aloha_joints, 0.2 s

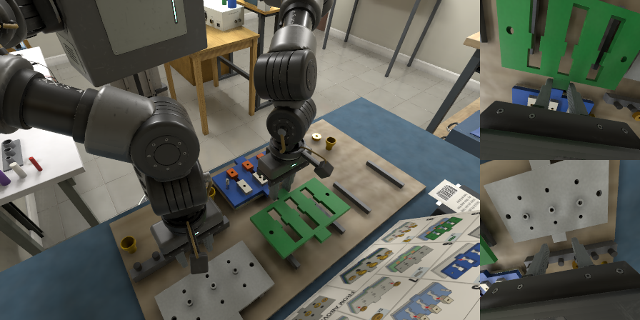R joints 100 22 -122 88 -62 10 -16, 570 -219 67, 0 0 -100, -15 -99 0, 44. L joints 95 -5 -116 64 -68 15 -27, 583 16 69, 0 0 -100, -14 -99 0, 29. Torso joints 781. Camera 799 -312 554, -52 48 -71, 68 73 -1
[1.659, -0.093, -2.016, 1.123, -1.192, 0.269, -0.467, 0.27, 1.744, 0.392, -2.123, 1.537, -1.090, 0.177, -0.277, 0.40, 0.781]

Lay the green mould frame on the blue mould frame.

[1.704, 0.001, -1.947, 1.436, -1.214, 0.181, -0.274, 0.00, 1.741, 0.392, -2.124, 1.537, -1.088, 0.174, -0.277, 0.40, 0.783]
